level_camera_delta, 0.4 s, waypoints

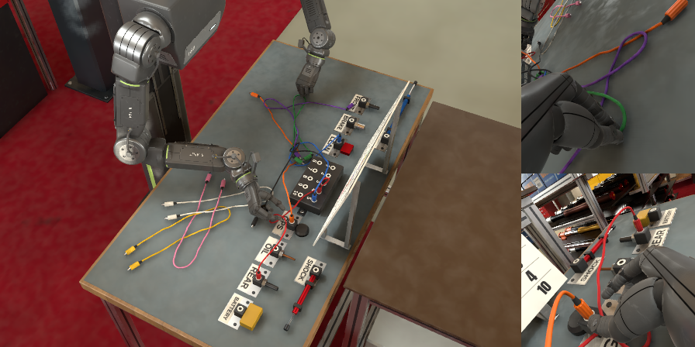R 14 1328 922, 88 41 -26, -30 4 -95, 11, tips 13 23 104, 13 56 105, 5 36 62, -8 34 55, -18 33 50. L 106 1368 1445, 0 100 0, 55 0 84, 0, tips 13 -36 105, 14 -45 106, 5 -38 53, -8 -35 47, -18 -34 43. Base. Camera 1381, -2 78 63, 100 3 0

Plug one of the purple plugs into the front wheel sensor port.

R500500500500500500501t500501500i500500500m500500500r500501499l500500499 L502500504t502482493i503521490m500500500r499499499l500499500 B500501500
